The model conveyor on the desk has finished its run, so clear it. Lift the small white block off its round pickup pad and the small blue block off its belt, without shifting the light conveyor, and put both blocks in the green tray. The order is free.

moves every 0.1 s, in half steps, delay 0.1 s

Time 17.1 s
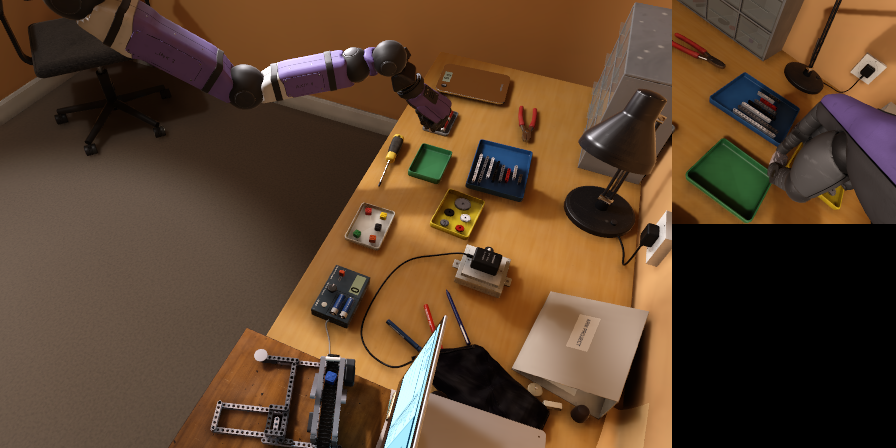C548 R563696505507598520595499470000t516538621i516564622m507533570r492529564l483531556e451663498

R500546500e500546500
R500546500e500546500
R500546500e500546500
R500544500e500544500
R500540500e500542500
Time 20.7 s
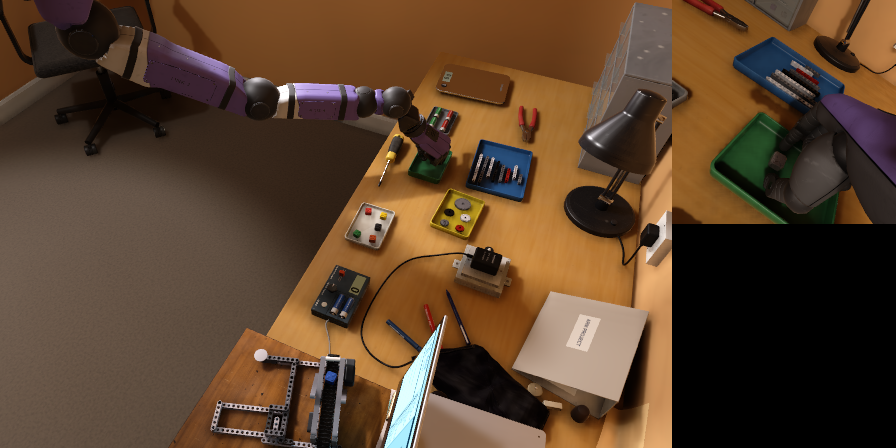C548 R571730514506598520595500470012t515525622i515571623m507533578r492529572l483531563e457674502

Rm499502507r500501503l500500504
Rr500502504l500501506
Rm500501503r500501503
hold
hold
R500482500498500500500t500503500i499498500
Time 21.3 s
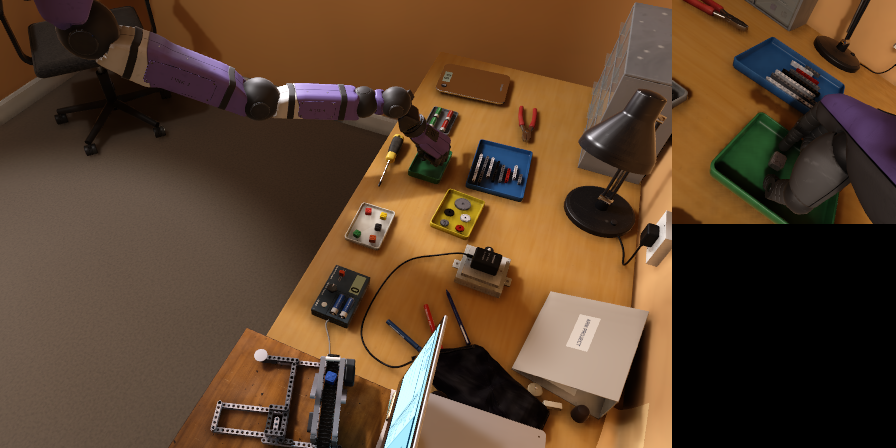C548 R571730514506598520595500470014t515525622i516571623m506536586r491531578l482532569e457674502

R500462498496502500500
R497440492494504498500i499498500
R492428481494506498500i500501500
R480426453496512500500t501505499i501496500m500500498r500500498l500500499
R470432424500518502500t500501500i500498500m500501500r500500499l500500501
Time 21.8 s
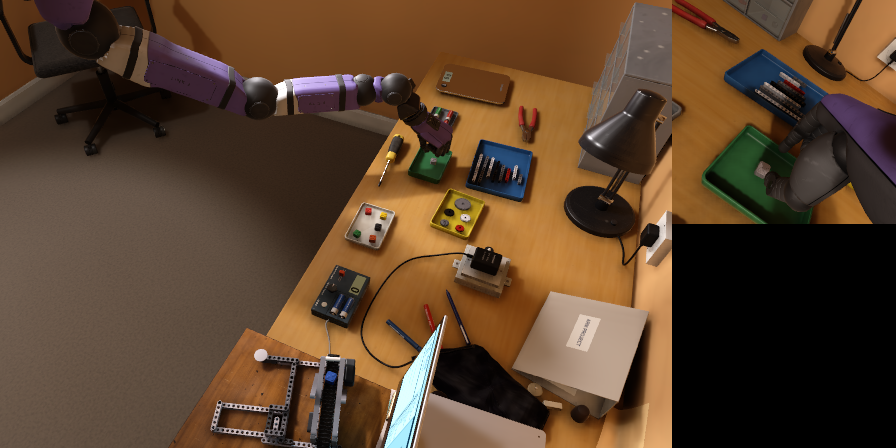C548 R570721513508598517595498468010t515527622i515569623m507536587r491531578l482532570e457675504

R460446405502520502500t500503500i500497500m500500499l500500501
R458458397504520502500t500498501i499500500m500500501
R457468393506522500500
R457470391506522498500i500501500
R455472389506522496500
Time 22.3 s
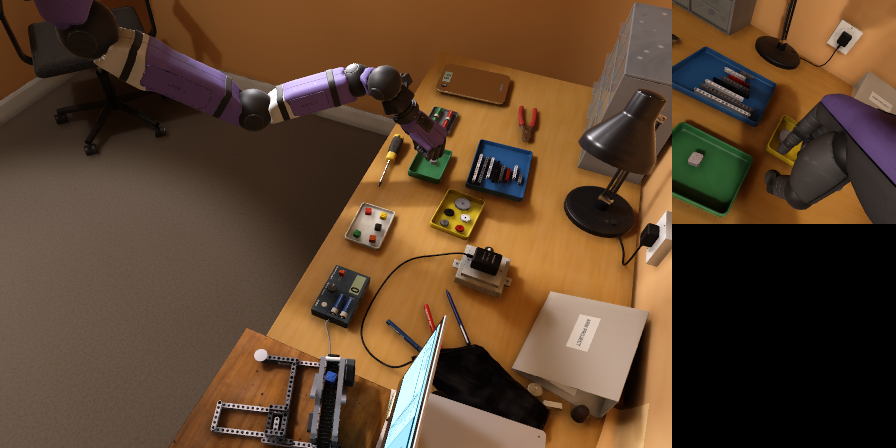C548 R560706490511598518588499452008t515529622i515567623m507536587r491531578l482532570e454681498

R455472391506520496500
R457474389506520494500
R457472389503520492500
R455472391501520490500
R455472393501520490500
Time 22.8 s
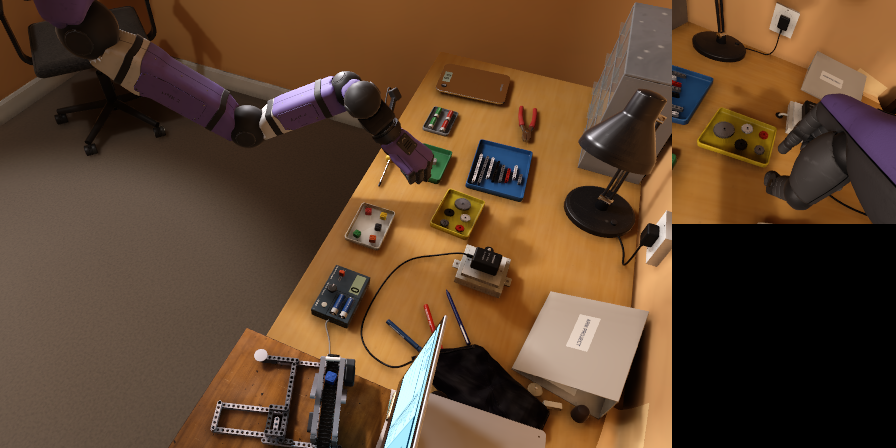C548 R549698463521596520577497437009t515528622i515567623m507536587r491531578l482532570e451684488

R455474391501520490500
R457472391499520490500
R457472393497518490500
R458472395497518490500
R456474395497520490500
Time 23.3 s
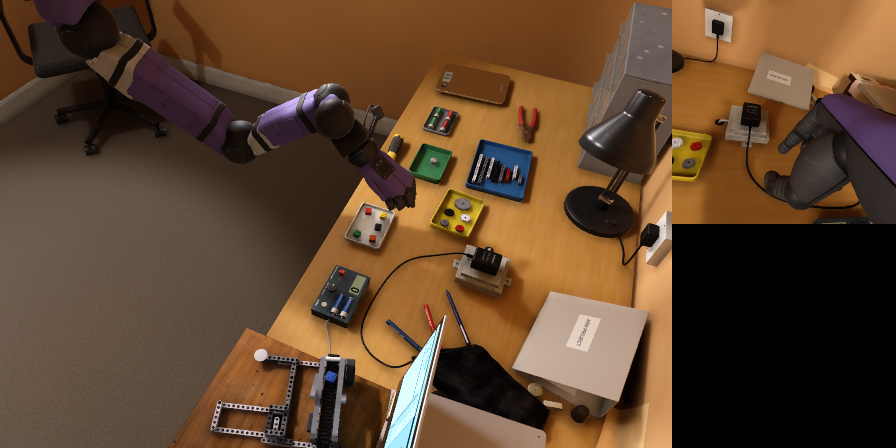C548 R538691435533593516565490425009t515528622i515567623m507536587r491531578l482532570e448687476

R456472395497520492500
R458472395498520494500
R458470395500522494500
R456474395500522496500
R456474395500522498500
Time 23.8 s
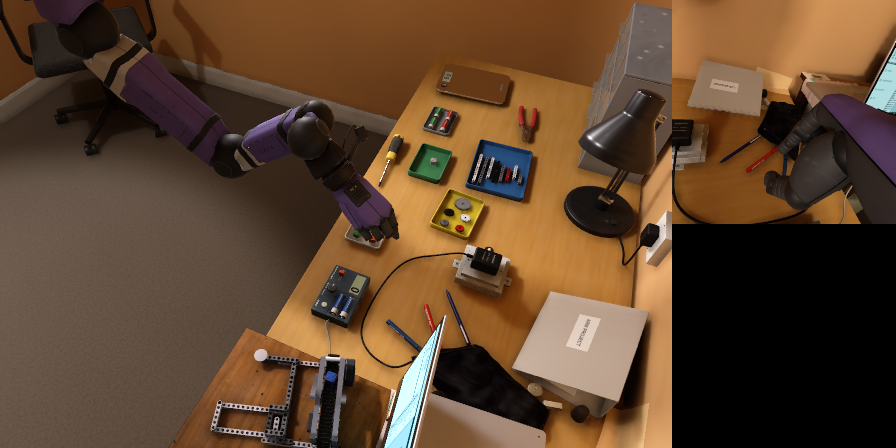C548 R526683408542591508549484414009t515528622i515567623m507536587r491531578l482532570e445686464

R457476393502522500500
R459480393504522502500
R457484393506522504500
R457486393508524505500
R455490391511528507500
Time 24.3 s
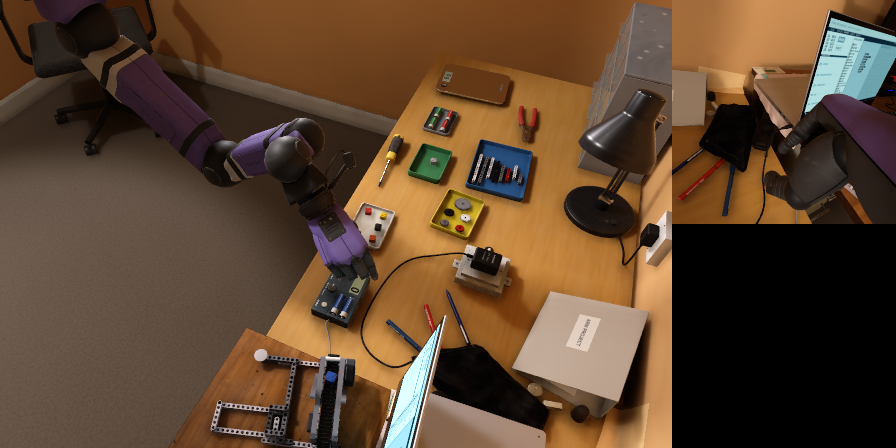C548 R516678384543590502534486407009t515528622i515567623m507536587r491531578l482532570e444679450

R455494391513530507500
R456498395513532509500
R458502399513534511500
R463502407509534513500
R465502414503530516500
